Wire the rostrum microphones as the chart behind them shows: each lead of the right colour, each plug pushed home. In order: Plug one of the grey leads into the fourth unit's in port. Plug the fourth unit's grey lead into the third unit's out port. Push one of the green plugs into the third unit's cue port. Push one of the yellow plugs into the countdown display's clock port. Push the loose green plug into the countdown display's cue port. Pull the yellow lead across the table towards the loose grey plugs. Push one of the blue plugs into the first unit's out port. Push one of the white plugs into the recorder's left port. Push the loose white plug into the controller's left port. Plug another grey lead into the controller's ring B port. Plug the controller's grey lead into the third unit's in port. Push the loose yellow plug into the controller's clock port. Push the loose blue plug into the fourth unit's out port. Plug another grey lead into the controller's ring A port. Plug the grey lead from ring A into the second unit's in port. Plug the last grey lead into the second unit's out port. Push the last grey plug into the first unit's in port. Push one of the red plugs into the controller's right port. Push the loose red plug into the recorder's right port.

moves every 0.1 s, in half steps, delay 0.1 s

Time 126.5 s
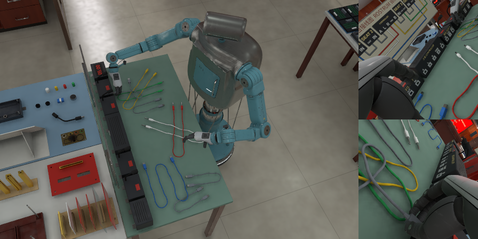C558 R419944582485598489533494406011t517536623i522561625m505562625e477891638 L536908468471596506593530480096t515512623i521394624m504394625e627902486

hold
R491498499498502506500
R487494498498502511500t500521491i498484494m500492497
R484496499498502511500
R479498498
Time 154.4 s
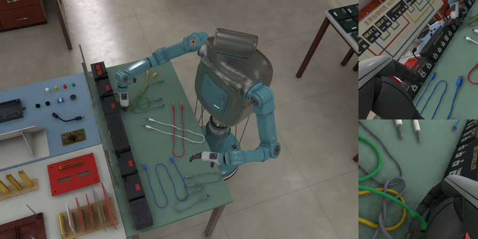C558 R429948555474595516520522405002t518534607i519556608m507545562e490892612 L544908439471596507593529478096t515512623i521394624m504394625e635902456

R494500498
R492500497
R492502497
R492500497
R488498497t500507497i501493496
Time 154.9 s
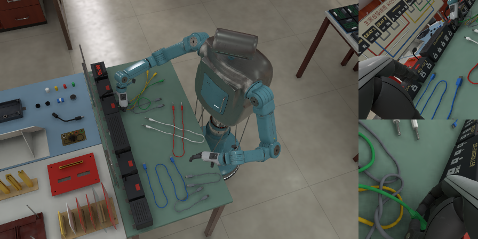C558 R427948554474595516521522405002t519533607i519556607m507545562e489892610 L544908439471596507593529478096t515512623i521394624m504394625e635902456

Rt500509496i501492495
R489498498t500510495i502491494
R491498499499502502500t500512495i502489494
Rt500513494i503488493
Rt499514493i503487492
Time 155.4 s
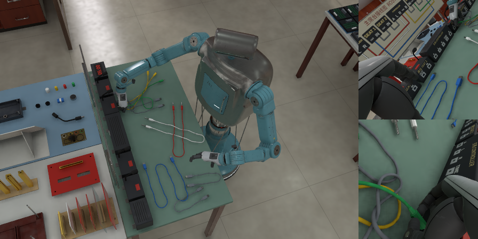C558 R427948554474595516520522404001t520534606i519556607m507545562e488892609 L544908439471596507593530478096t515512623i521394624m504394625e635902456

hold
R495498504
R501498506
R507498505
R512500503t500513494
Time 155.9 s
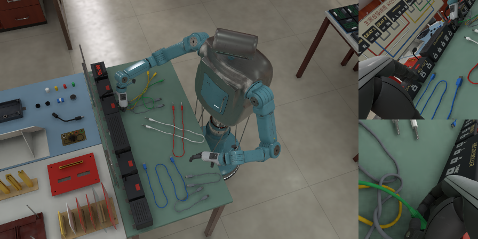C558 R427948555473595516520521404001t519535606i519556607m507545562e489892611 L544908439471596507593529478096t515512623i521394624m504394625e635902456

R512500503t500508496i502490494
Rt500504498i501493496
Rt500505498
hold
hold
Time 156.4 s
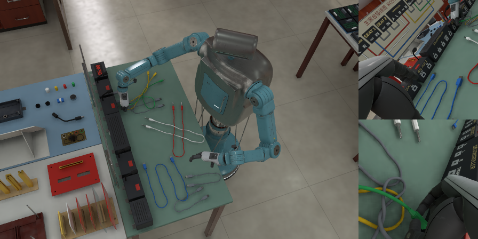C558 R429948555473595516520521404002t518534606i519557607m507545562e490893612 L544908439471596507593529478096t515512623i521394624m504394625e635902456

R500502500502494494500
R497502501502486487500
R497500498501486488500
R495498497
R496500499
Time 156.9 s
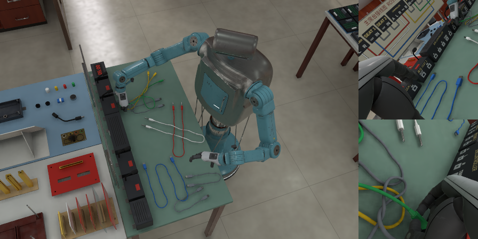C558 R428948555479597515529521406002t518534606i519557607m507545562e487891608 L544908439471596507593529478096t515512623i521394624m504394625e635902456

R496500499
R492500497
R491500496
R491500496
R491500499
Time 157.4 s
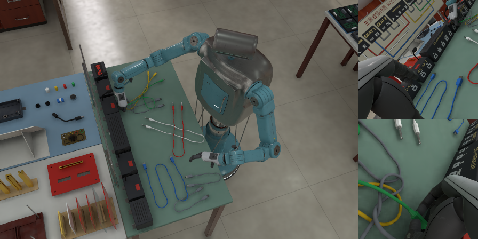C558 R427948554479597515529521406002t518534606i519557607m507545562e486890606 L544908439471596507593529478096t515512623i521394624m504394625e635902456

R491500499t500507497
Rt500509496i502491495
Rt500510495i502490494
Rt501512494i503488493
Rt501514493i503487491
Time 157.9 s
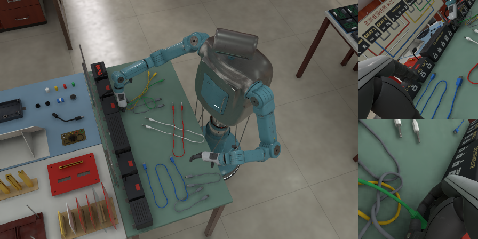C558 R426948554477596515528521406002t518534606i519556607m507545562e486890606 L544908439471596507593530478096t515512623i521394624m504394625e635902456

R491500499498496506500
R484500499495494518500
R482498498494494520500i503486491
R478496500494496515500
R474498499495498511500
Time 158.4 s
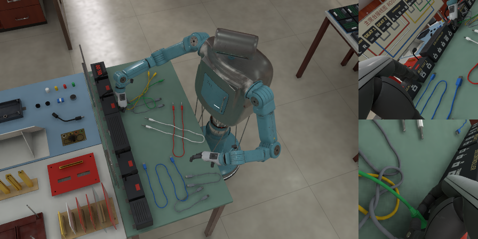C558 R424948553466593511530521407001t519535605i519557607m507545562e488891609 L544908439471596507593530478096t515512623i521394624m504394625e635902456

R476498500496500509500
R478498500t500513493i502487492
hold
hold
hold
R492500502499500502500t500512495
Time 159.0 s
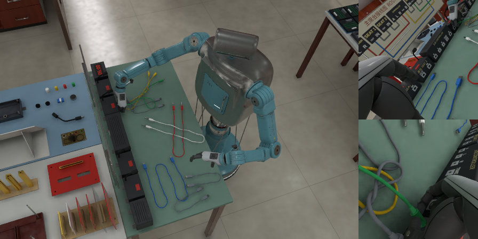C558 R423948553463592509529521407000t520535605i521557607m506545562e488892609 L544908439471596507593530478096t515512623i521394624m504394625e635902456

R499500502500500500500t500505498i500494497
R500500500t500499500i500499500
R502496501499502497500i500501500
R511470505498512496500t500498500i500501500
R524442511498524496500t500498499i500502499
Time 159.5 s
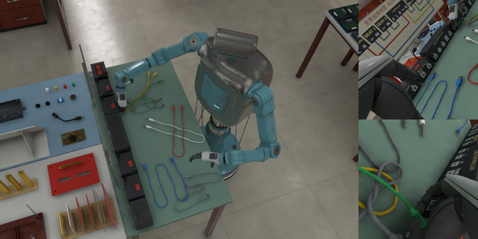C558 R424947553463593510529521406003t520534605i520559608m507545562e489892612 L544908439471596507593529478096t515512623i521394624m504394625e635902456

R532440517496536492500t500497500i500502499
R534454518493546488500t499499501i499504500m500499505
R531470519493552488500i498503500m500498507
R528482516492550490500t498500501m500499509
R518492510495532494500
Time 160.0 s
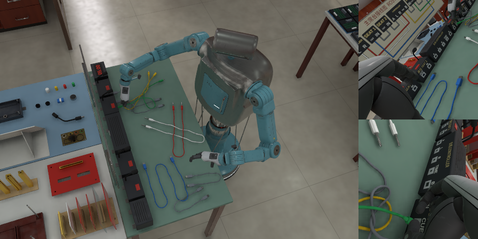C558 R432935558476595517492516402006t519532606i519562607m507543568e495892623 L544908439471596507593529478096t515512623i521394624m504394625e635902456

R507496505498512496500m500501505
R500500500
hold
Ri499500501
Rt500497505i499505507m499500505
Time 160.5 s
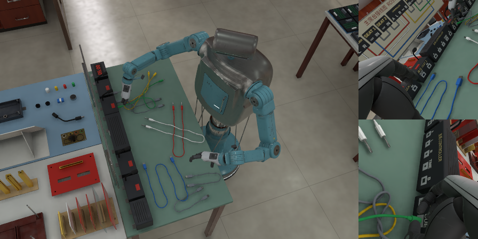C558 R434934559480596517483514402007t518531606i518563607m507544574e495892623 L544908439471596507593529478096t515512623i521394624m504394625e635902456

Rt500486514i499517516m499503521
Rt501470518i499531516m497523542
Rt500466513i503534509m498554545
Rt499471504i504522502m499553529
Rt497483498m501537509
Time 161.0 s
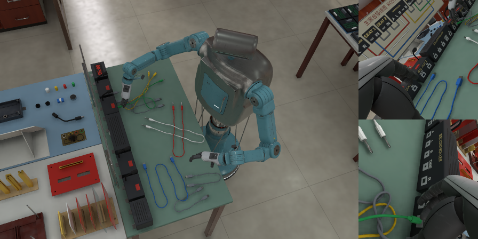C558 R434934559480596517483514402084t518495625i519601625m503588625e495892623 L544908439471596507593529478096t515512623i521394624m504394625e635902456

Ri502505499m501519500
hold
R502498501500504500500t499506501i500495501m500496500
R512496508495522497500t499512501i500489501m500489500
R521494515492542494500t499516501i500488501m500489500e531518514
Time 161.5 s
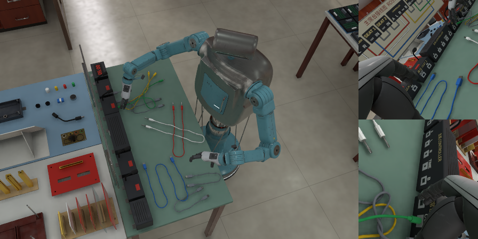C558 R435934560482597517477513404090t515494624i521599626m504599626e497893624 L544908439471596507593529478096t515512623i521394624m504394625e635902456

R526494518490552493500t500513500i500490499m500489499e540524513
R526494518488554492500t500512500i500489500m500488500
R526496518487552494500t500513500i500489500m500488500
R528498519488552497500t500513500i500488500m500488500
R528500519488554497500t500511500i500488500m500488500
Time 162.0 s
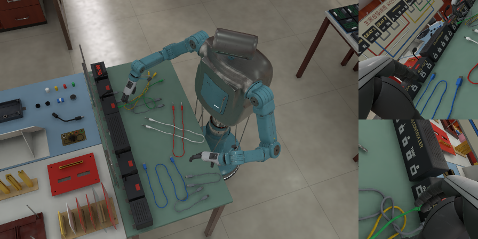C558 R442933564495599512435506424052t515515624i521581625m504581625e508899628 L544908439471596507593529478096t515512623i521394624m504394625e635902456

R528502519487554498500t500509500i500488500m500488500
R530504520486552500500t500505500i500493500m500493500
R531506519487552501500t501505499i500496499m500498499
R531508519489552502500t500499500i500498500m500498500
R529508517489550502500t500503500i500497500m500497500
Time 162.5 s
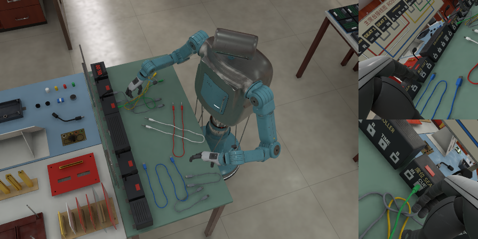C558 R450934569498600501407498464031t515524624i521570625m504571625e525908625 L544908439471596507593529478096t515512623i521394624m504394625e635902456

R518506512493532503500t500506499i500495500m500497500
Rt500501500i500499500
R500502500500500500500t500503500i500497500m500499500
Rt501511498i500493498m500496499
Rt500501500i500499500m499500500
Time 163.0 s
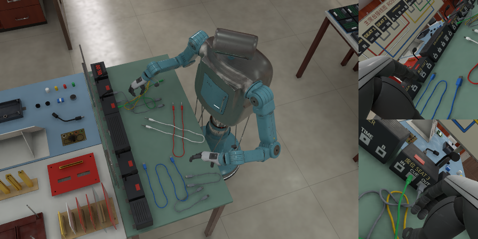C558 R453934571497600497403496477022t516529624i521564625m505567625e530910623 L544908439471596507593529478096t515512623i521394624m504394625e635902456

Rt500497501i500503501
Rm500502501
B497498497
B489490491
B478479482
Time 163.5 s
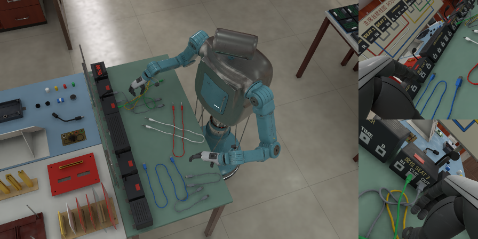C558 R453934574497600498402497478026t515526625i521567626m504568625e531910626 L543908441471596508593530477096t515512623i521394624m504394625e634902458

B469470474
B463465469
B461463468
B463466470
B470472476
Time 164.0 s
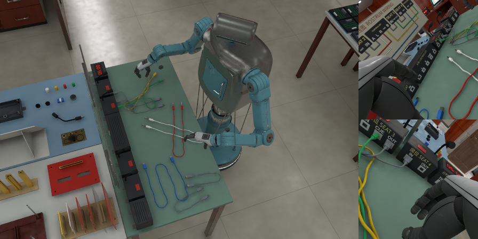C558 R462935617497600498401496489026t515526625i521567626m504568625e545910659 L536907475472596510590529467096t515512623i521394624m504394625e629902480

B481482484
B492493493
hold
hold
hold
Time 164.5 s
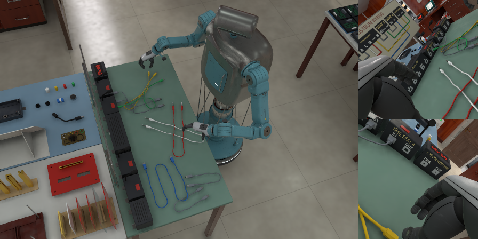C558 R465934627497600498400496492026t515526625i521567626m504568625e550910667 L535908483473596511589529464096t515512623i521394624m504394625e628902486

hold
hold
hold
R507524497500502500500t500502500i500498500m500498500
R512550496
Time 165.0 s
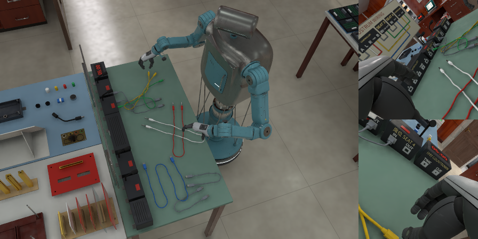C558 R466936627497600498400497493026t515526625i521567626m504567625e551910667 L535908483473596511589529464096t515512623i521394624m504394625e628902486

R515560496500502500500
R511556498500502500500
R507544497
R503532499
hold
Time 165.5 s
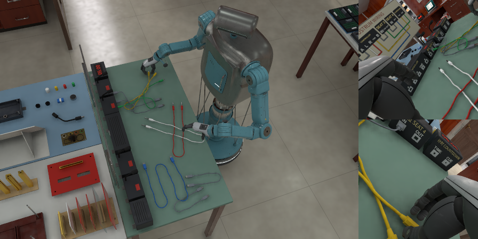C558 R468949626497600498400497494023t516528625i521565626m504566625e557911665 L535908483473596511589529464096t515512623i521394624m504394625e628902486

R500506500
Rt500505500i500493500m500495500
hold
Rt500506500i500493500m500495500
Rt500507499i500493499m500494499
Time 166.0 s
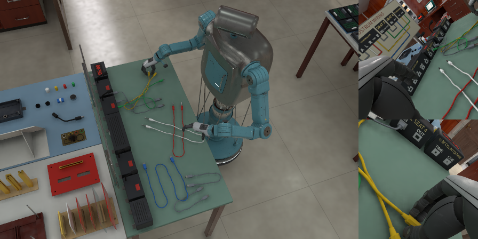C558 R468949626497600498400497494016t515529625i521559626m504561625e557911664 L535908483473596511589530464096t515512623i521394624m504394625e628902486

Rt500508499i500493499m500495500
Rt500508499i500493499m500495500
Rt500503499i500499500m500495500
Rm500495500
Rt501509497i500495498m500499499
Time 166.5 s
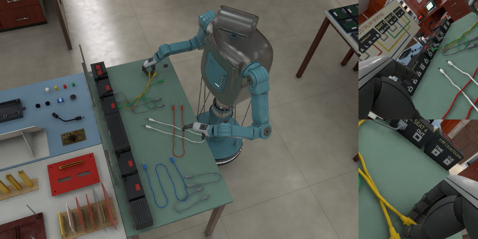C558 R468949626497600498400497494011t515530625i521555626m504555626e557911664 L535908483473596511589530464096t515512623i521394624m504394625e628902486

Rt501516496i500491497m500499498
Rt502522494i499488496m500497498
Rm500496498
Ri499488495m500495498
R498492503502494501500
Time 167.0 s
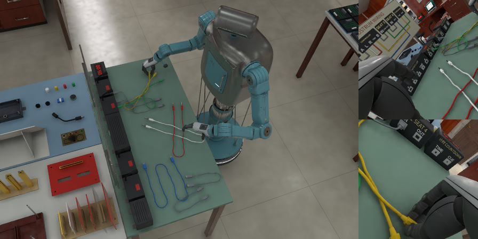C558 R468949626497600498400497494008t515532625i521554626m504556625e557911664 L535908483473596511589530464096t515512623i521394624m504394625e628902486

R497466505502480501500
R492448509500464500500
R491450513501450498500
R488462514501442498500
R487472515501440498500
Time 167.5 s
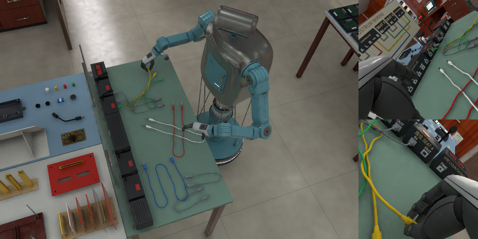C558 R466939628498600499408498460008t515532625i522554626m504556625e548902680 L535908483473596511589530464096t515512623i521394624m504394625e628902486

R488480518500440500500
R488484518502442501500
R486486517502442501500
R486488517501440498500e451452525
R486492520501440498500
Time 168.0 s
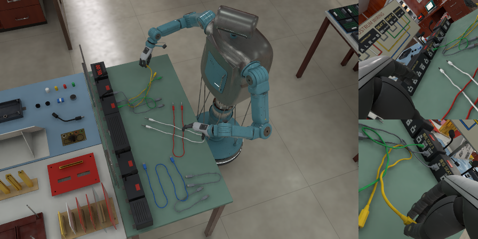C558 R463935633499600500443499418008t515532625i522554626m504556625e536887692 L535908483473596511589529464096t515512623i521394624m504394625e628902486

R488494518500442500500
R488494518502442501500
R486494517502440501500
R489496512502454501500i498487495m501494497
R495498507500478500500
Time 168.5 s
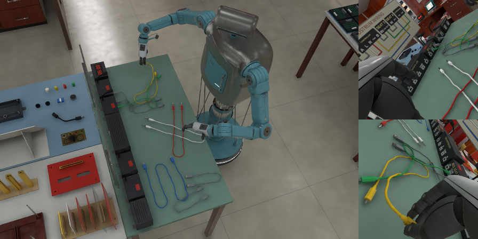C558 R459934637498600500490500401008t515532625i522554626m504556625e524881690 L535908483473596511589529464096t515512623i521394624m504394625e628902486

R501500503500494500500
hold
hold
hold
hold
R499502497
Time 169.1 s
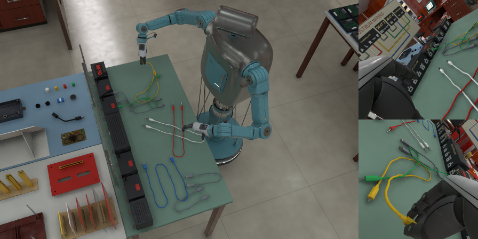C558 R459934638498600500492500400008t515532625i522554626m505556625e523881690 L535908483473596511589529464096t515512623i521394624m504394625e628902486

hold
Ri497486494
hold
hold
B501498503
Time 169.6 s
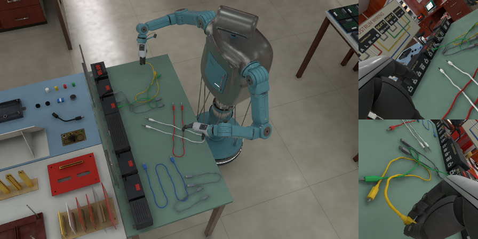C558 R459934637498600500492500400008t515532625i520555626m505555625e523881690 L535908483473596511589529464096t515512623i521394624m504394625e628902486

B502488513
R499500502 B504474528
B506460542
B508450552
Rm500496498 B509444558
